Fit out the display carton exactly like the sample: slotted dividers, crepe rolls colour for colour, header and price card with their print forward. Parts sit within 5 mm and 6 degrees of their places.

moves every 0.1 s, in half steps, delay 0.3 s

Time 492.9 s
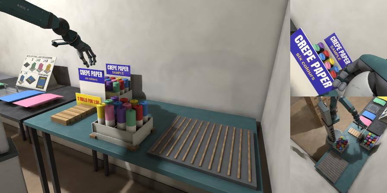C518 R425535505523597504535488593023t516530623i521566625m504569625e358466404

R488514547499506511500t499496501i500501501m500498501
R493522528501504507500t500503500i500498500m500498500
R496528511t500495501i500501500m500499500
R498528501t500497501i500501500m500499500
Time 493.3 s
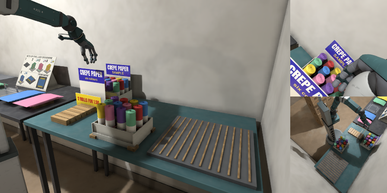C518 R420534523506600502544496590020t516531623i521565625m504568625e364472418

R499518498500500500500
R500506500
hold
hold
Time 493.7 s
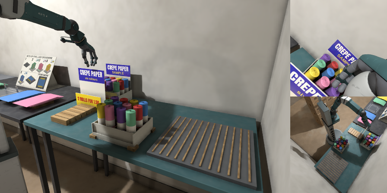C518 R419540526503600502546497589020t515530624i521565625m504566625e365474422

hold
hold
R500500497
hold
R502500499
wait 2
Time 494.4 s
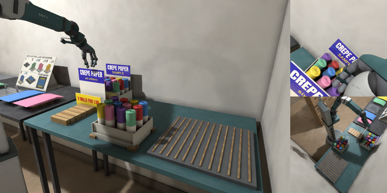C518 R419541526503600501546497589022t515528625i521565625m504565625e365474422

hold
R500504500
R500510503
R500512503
R500510503
R500510500
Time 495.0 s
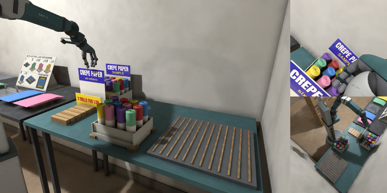C518 R419541526503600501546497589022t515528625i521565625m504565625e365474422

R500512500
R500512500
R500510500
R500510500
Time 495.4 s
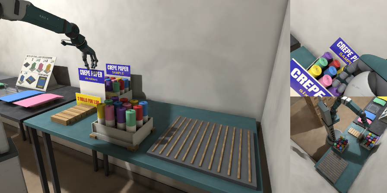C518 R419543527503600501546497589022t515528625i521565625m504565625e366475422

R500512500
R500512500
R500512500
R498512501
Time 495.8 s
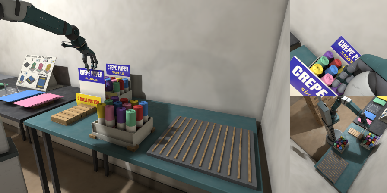C518 R419546527503600501546497589022t515528625i521565625m504565625e366475423

R498510501
hold
hold
hold
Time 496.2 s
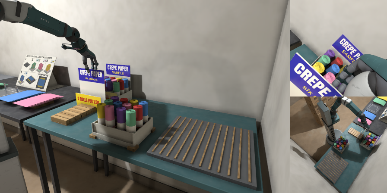C518 R419548527503600501546497589022t515528625i521565625m504565625e366476423

Rt500506500i500496500m500495500
hold
Rt500506500m500495500
Rt500505500i500496500m500495500
Rt500505500i500496500m500495500
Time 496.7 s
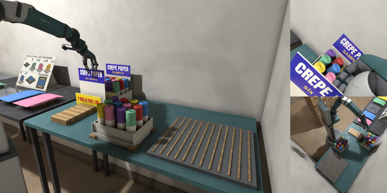C518 R419549527503600502546497589018t515531625i521564625m504563625e366476423

Rt500505500m500495500
Rt500505500i500496500m500495500
Rt500505500i500496500m500495500
Rt500501500m500499500
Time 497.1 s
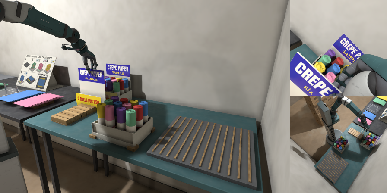C518 R419549527503600502546497589006t515537625i521559625m504557625e366476423

Ri500496500
Rt500501499i500495500
Rt500506498i500499499m500497499
Rt501514495i499495497m500495498
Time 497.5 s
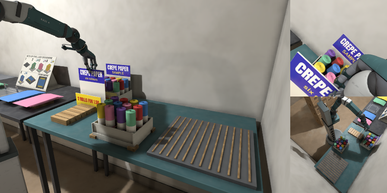C518 R419549527503600502546497589001t515539625i521555625m504555626e366476423

Rt502521492i499491495m500493497
Rt502523491i499488495m501492496
R500498500
R500494500
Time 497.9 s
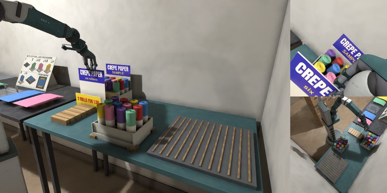C518 R419549527503600501546497589000t515540624i521554625m504554626e366476423

R500490500t502520492i499487495m500491496
R500488500t502520491
R500488500
R500488500
R500488500
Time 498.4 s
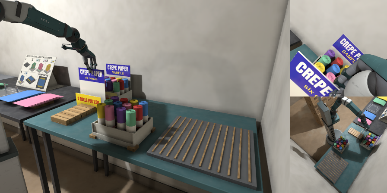C518 R419548527503600501546497589000t515542624i521554625m505554626e366476423

R500488500
R500488500
R500486500
R500486500
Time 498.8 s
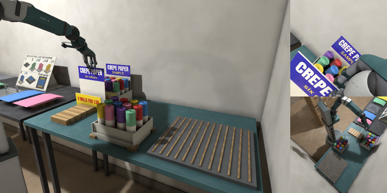C518 R419546527503600502546497589000t515541624i522554625m504554626e366475423

R500486500
R500488500
R500488500
R500492500
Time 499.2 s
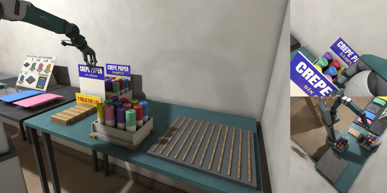C518 R419543527503600502546497589000t515541624i522554625m504554626e366475423

hold
hold
R500490500
R500480500
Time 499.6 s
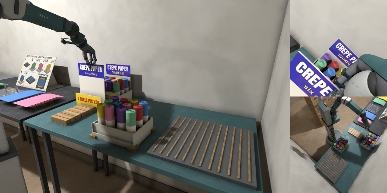C518 R419541527503600502546497589000t515541624i522554625m504554626e366475422

R500466500
R504456502502500499500
R511448504502498496500
R515448505502498496500
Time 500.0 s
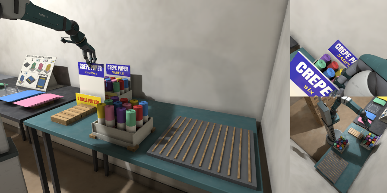C518 R419539527503600501546497589000t515541624i522554625m504554626e365475422

R517452507502498496500
R515460508502498496500
R511470506503500497500
R507480505503500497500
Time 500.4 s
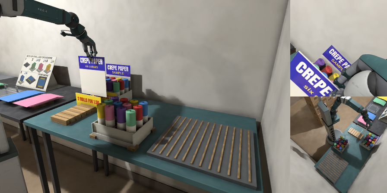C518 R421529528505600503545495589000t515541624i522554625m504554626e366475422

R503490500
hold
hold
hold
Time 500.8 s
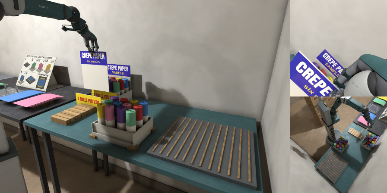C518 R423522529507600504545493589000t515541624i522554625m504554626e366475423

Rt503520492i498487494m500491495 B498500500
B490500500
B480500500
B468500500
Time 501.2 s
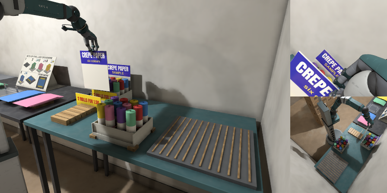C518 R424522529507600504544493589000t515541624i522554625m504554626e366475422

B459500500
B450500500
B443500500
B436500500
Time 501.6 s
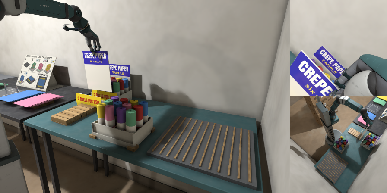C518 R429522524508600504544493589000t515541624i520554625m503553625e372475417

B433500500
B430500500
B430500500
B432500500
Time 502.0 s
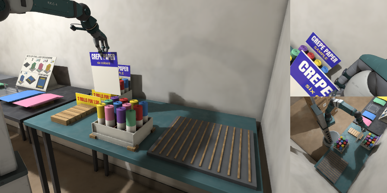C518 R445522507507600504544493589000t515541624i520554625m503553625e388475400

B435500499
B440500499
Rt502520492 B447500500
B455500500
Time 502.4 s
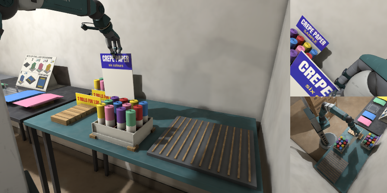C518 R465522486507600505544493589000t515541624i520554625m503553625e408475379

B464500500
B475500500
B486500500
hold
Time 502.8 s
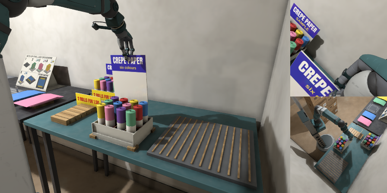C518 R481522470507600505544493589000t515541624i520554625m503553625e424475363

hold
hold
hold
hold
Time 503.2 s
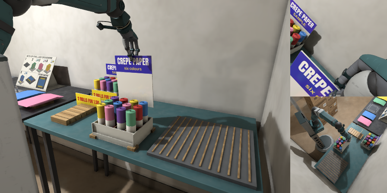C518 R486522464507600505545493589000t515541624i520554625m503553625e429475358

hold
R494502505t501520492
R488504511500498500500
R481508517500496500500
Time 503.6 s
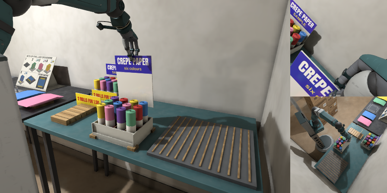C518 R486522465507600504545493589000t515541624i520554625m503553625e429475358

R478510520
R472514522500496503500
R467514526500496503500
R467512529500494503500
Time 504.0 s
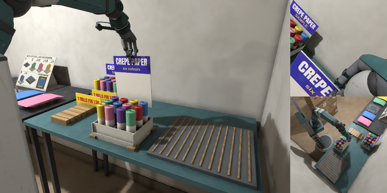C518 R484523467507600505543493590000t515541624i520554625m503553625e429476359

R469510528
R472512525501496501500
R475510520501496501500
R479506516
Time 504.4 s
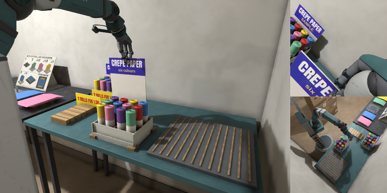C518 R478526472505600504540494591000t515541624i520554625m503553625e428477362

R484504512500498500500
R493502507500498500500
R497500503
hold
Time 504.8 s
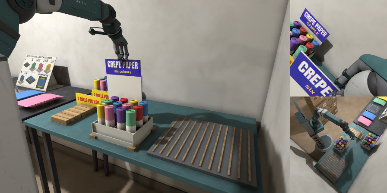C518 R473528476504600505538494592000t515541624i520554625m503553625e427478364

hold
B499500500
B490500500
B475500500
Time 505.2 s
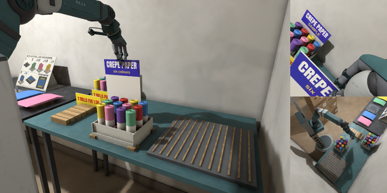C518 R472528477504600505537494593000t515541624i520554625m503553625e427479365

B462500500
Rt500520492 B457500500
B461500500
B475500501
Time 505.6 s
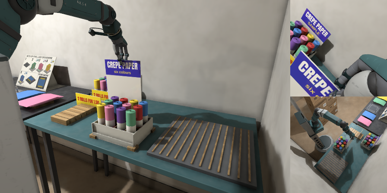C518 R474528475505600505537494593000t515541624i520554625m503553625e430479362

hold
hold
hold
hold
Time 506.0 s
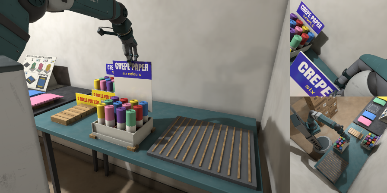C518 R486528462504600505537494593000t514541624i520554625m503553625e440479351

hold
hold
hold
hold
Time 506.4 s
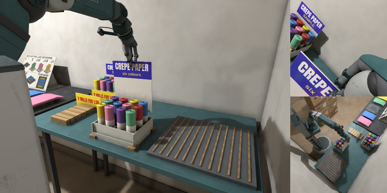C518 R485528463504600505537494593000t514541624i520554625m503553625e440479351

R500504497
R498508494500502500500
R498510491
R499512490500502503500
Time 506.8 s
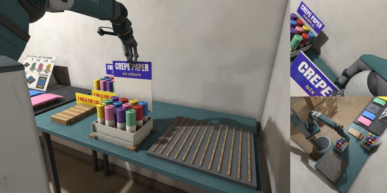C518 R485528463504600505537494593000t514541624i520554625m503553625e440479351

R501510492
R500508494501502502500
R500504497
R500502497
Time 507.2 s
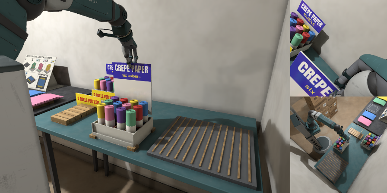C518 R485530461504600505538494592000t514541624i520554625m503553625e440478350

hold
hold
R500500500
R500502500
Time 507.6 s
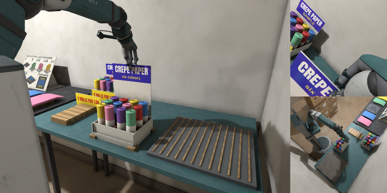C518 R485532461503600506539494592000t514541624i520554625m503553625e440477349

R500504500
R500506500
R500508500
R500508500
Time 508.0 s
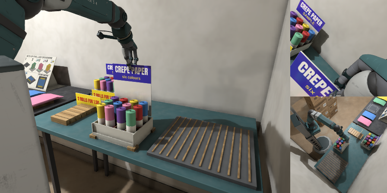C518 R485532461503600505539494592000t514541624i520554625m503553625e440477349

R500506500
R500506500t500519492i500486493m502493496
R500506500
R500506500
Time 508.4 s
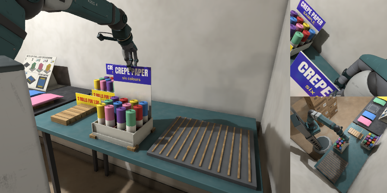C518 R485533461503600506539494592000t514541624i520554625m503553625e440477349

R500506500
R500508500
R500506500
R500504500
